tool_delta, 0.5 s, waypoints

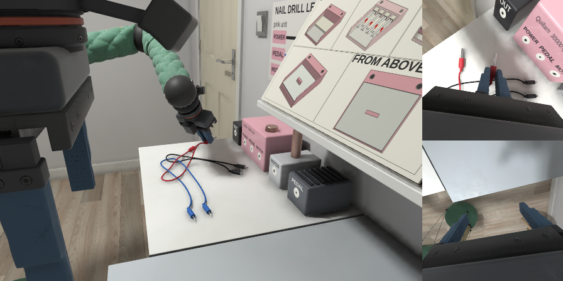R -107 131 184, 0 100 0, 25 0 -97, 110. L -15 339 879, 33 83 45, 80 0 -60, 13. Base. Camera 411, 0 37 93, 100 1 0

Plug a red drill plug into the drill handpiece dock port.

R501501501 L446650455467498548487 B500500501
